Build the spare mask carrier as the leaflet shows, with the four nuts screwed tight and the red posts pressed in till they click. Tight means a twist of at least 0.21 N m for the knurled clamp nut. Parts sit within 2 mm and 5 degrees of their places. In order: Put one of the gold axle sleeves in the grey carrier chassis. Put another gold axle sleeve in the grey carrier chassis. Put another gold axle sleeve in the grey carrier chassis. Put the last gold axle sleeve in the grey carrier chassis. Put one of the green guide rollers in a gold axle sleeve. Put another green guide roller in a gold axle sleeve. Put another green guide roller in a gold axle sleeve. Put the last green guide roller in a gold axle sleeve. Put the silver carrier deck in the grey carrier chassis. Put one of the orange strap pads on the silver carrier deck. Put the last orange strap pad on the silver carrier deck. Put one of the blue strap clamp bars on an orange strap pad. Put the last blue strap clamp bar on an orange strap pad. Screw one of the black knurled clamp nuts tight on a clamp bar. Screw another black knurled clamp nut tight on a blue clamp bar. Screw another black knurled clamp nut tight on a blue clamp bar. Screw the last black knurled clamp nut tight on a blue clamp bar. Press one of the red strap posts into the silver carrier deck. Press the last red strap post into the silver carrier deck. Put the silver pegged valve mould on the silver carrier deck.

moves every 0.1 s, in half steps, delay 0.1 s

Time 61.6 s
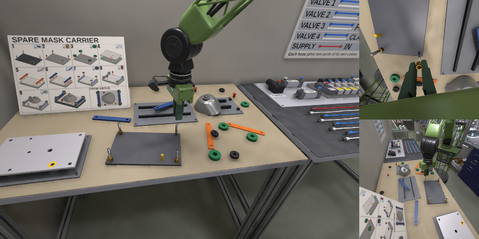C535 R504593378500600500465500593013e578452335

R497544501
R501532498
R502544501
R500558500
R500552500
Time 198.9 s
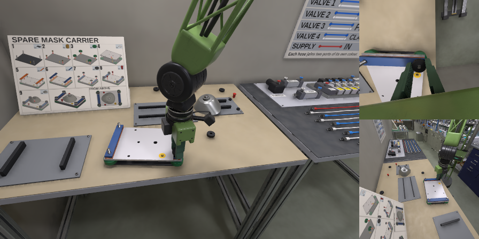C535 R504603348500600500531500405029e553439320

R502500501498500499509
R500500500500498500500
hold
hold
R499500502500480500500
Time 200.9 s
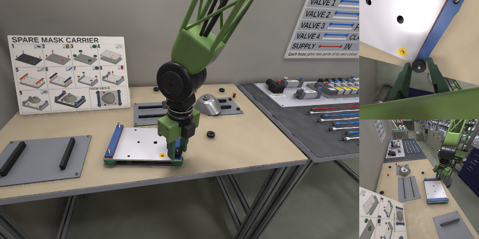C535 R504603348500600500568500573038e553439320

R500500500500420500500
R500500500500420500500
R500500500500420500500
R500500500500420500500
R500500500500422500500
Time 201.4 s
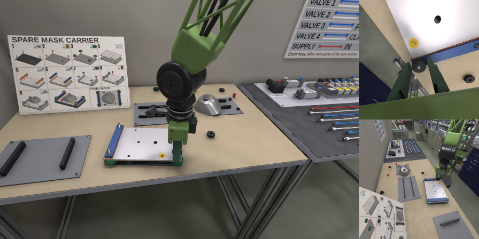C535 R504603348500600500499500600038e553439320

R500500500500422500500
R500500500500420500500
R500500500500420500500
R500500500500420500500
R500500500500418500500
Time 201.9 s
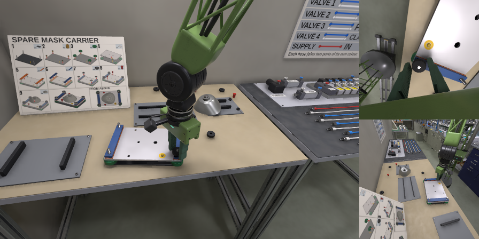C535 R504603348500600500431500572038e553439320

R500500500500418500500
R500500500500420500500
R500500500500420500500
R500500500500420500500
R500500500500420500500
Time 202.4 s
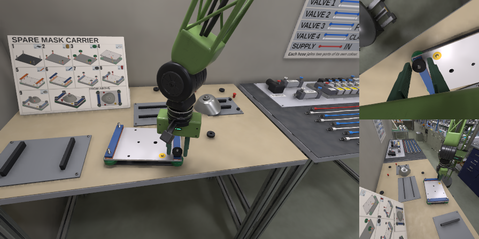C535 R504603348500600500400500504038e553439320

R500500500500420500500
R500500500500430500500
R500500500500450500500
R500500500500470500463
hold
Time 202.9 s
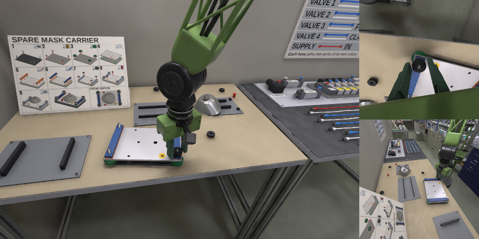C535 R504603348500600500416500446037e553439320

hold
R500500500500500500500
hold
hold
R500500500500514500500
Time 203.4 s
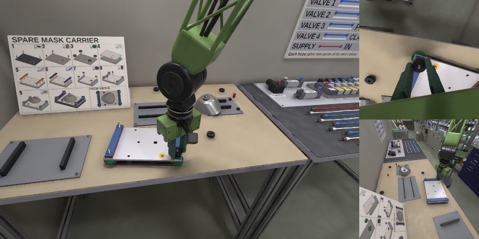C535 R504603348500600500418500443029e553439320

R500500500500544500500
R500500500500568500500
R500500500500578500500
R500500500500580500500
R500500500500580500500
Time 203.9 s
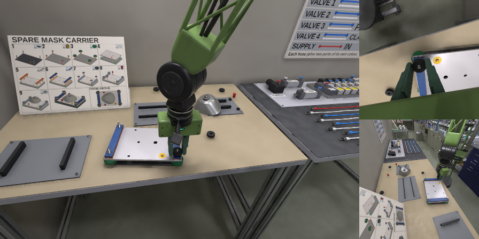C535 R504603348500600500400500492029e553439320

R500500500500580500500
R500500500500580500500
R500500500500580500500
R500500500500580500500
R500500500500582500500
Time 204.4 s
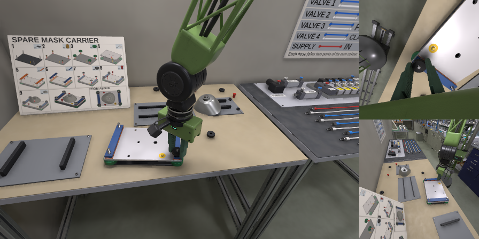C535 R504603348500600500422500563029e553439320

R500500500500582500500
R500500500500582500500
R500500500500580500500
R500500500500580500500
R500500500500580500500
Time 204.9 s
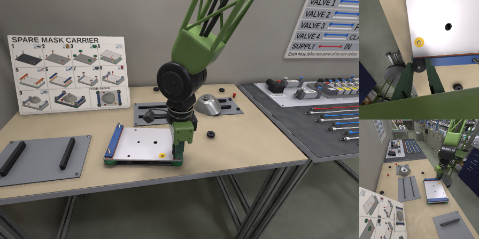C535 R504603348500600500487500599029e553439320

R500500500500580500500
R500500500500578500500
R500500500500578500500
R499500502500580500500
R499500502500580500500
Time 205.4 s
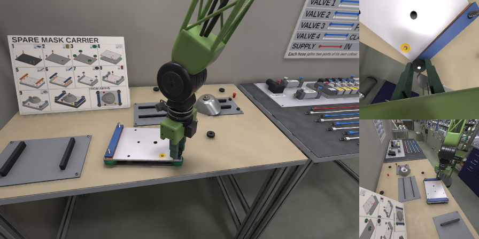C535 R504604348500600500559500581029e553439320

R499500502500580500500
R499500502500580500500
R499500502501580498500
R499500502501580498500
R499500502500580500500
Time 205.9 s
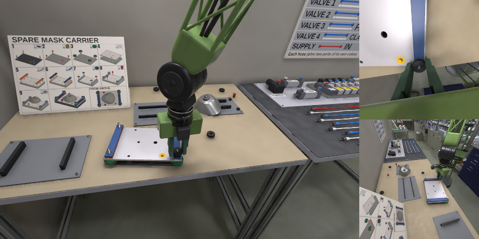C535 R504604348500600500599500511029e553439320

R499500502500580500500
R499500502500578500500
R499500502500578500500
R499500502500580500500
R499500502500580500500
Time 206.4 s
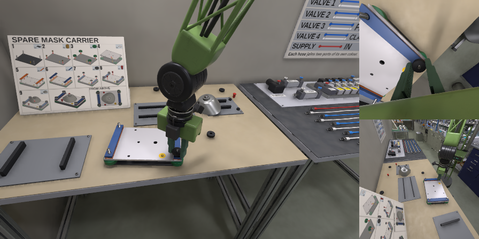C535 R504604348500600500584500446029e553439320

R500500500500580500500
R500500500500578500500
R502500501500558500500
R502500501500536500500
R500500500500520500500
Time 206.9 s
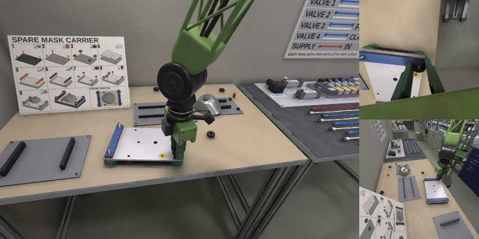C535 R504604348500600500537500407029e553439320

R500500500
hold
hold
R500500500500502500514
R500500500500502500509
hold
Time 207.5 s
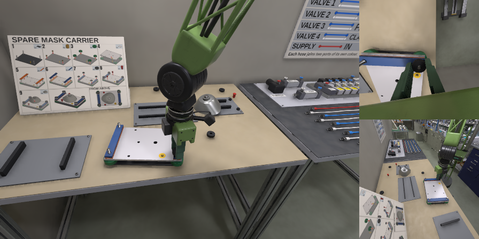C535 R504604348500600500532500405033e553439320

hold
hold
hold
R500480500
R501456503
R511438511500494500500
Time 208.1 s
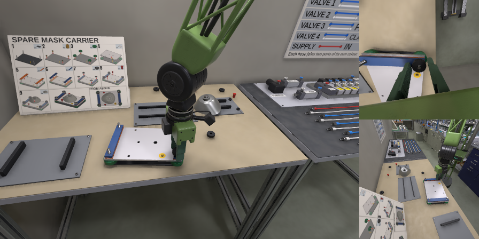C535 R504602348500600500531500405038e554438319

R523440523501484498500
R535464534500464500500
R546494545500446500503
R555518555498438499500
R561526556498438499500
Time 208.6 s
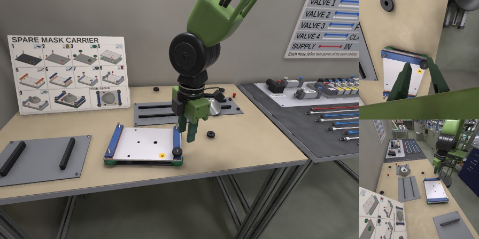C535 R511591355500600500554500416041e565431320

R562528559500438500500
R560528558502436501500
R560528558501436498500
R560530558501438498500
R556528554500444500500
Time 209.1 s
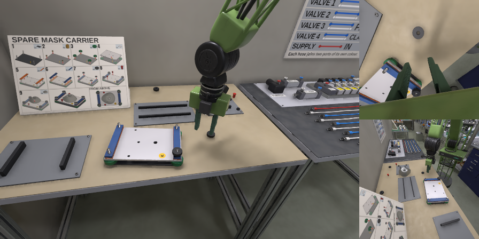C535 R528599371500600500592500461041e571434334

R548522546500450500500
R535516534500462500500
R524510521500476500500
R511504509501488498500
hold
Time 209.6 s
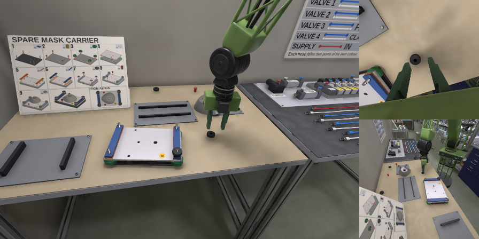C535 R539604382500600499600500502041e575438345

hold
hold
R500500500
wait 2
R496504498502496501500
R492510499501490503500
R488512497499484502500
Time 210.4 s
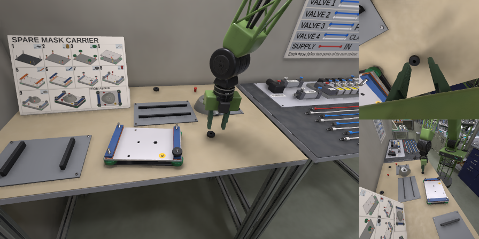C535 R539604382500600500600500504041e575438345

R486514496500482500500
R486516496500484500500
R490518498500488500500
R496526500
R498532499
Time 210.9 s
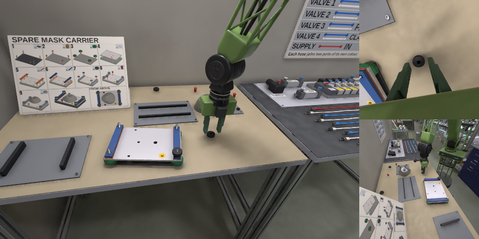C535 R536609381500600500598500518041e571441346

R500524500
hold
hold
hold
R500500500500500500460
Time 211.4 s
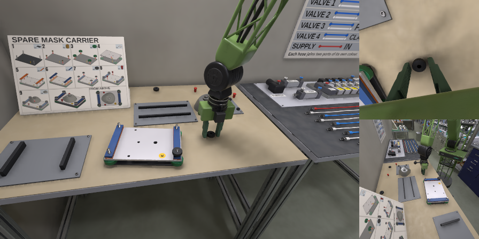C535 R536613381500600500598500518041e569444348

hold
hold
hold
hold
hold
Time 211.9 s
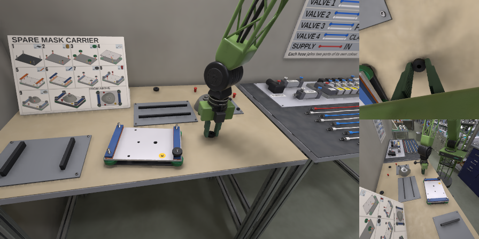C535 R536613381500600500598500518028e569444348

hold
hold
R498476499
R494454498500496500500
R480442491500482500500
R464448487500466500500
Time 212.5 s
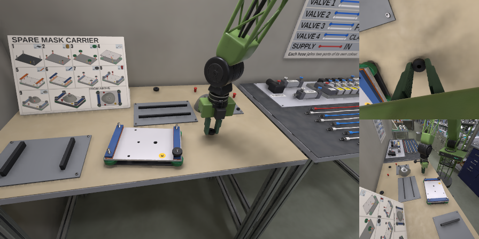C535 R535608381500600500598500520028e571441346

R452460480500448500500
R447474478500436500500
R440486477500432500500
R439490474500432500500
R437490474500432500500
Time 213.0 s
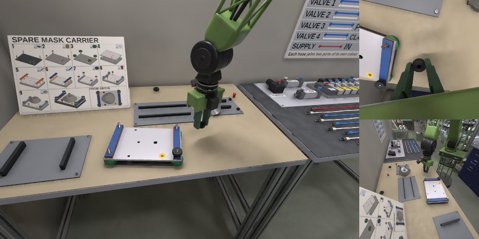C535 R523599376500600500577500564028e569437336

R437492474498432499500
R435490473497432501500
R437490474499432502500
R437490474500432500500
R437490476500432500500
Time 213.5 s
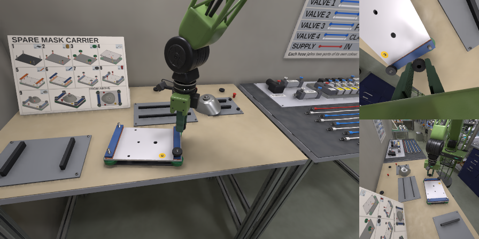C535 R505596368500600499523501597028e560439330

R435492475500432500500
R437490474499432502500
R437490474499432502500
R437490474500432500500
R435490473500432500500
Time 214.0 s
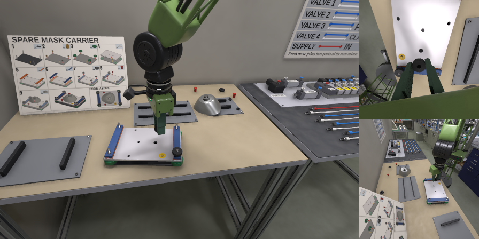C535 R488593361500600499459501591028e552442323

R437490474499432502500
R437490476499432502500
R437492476500432500500
R437492474500432500500
R439490474499432502500
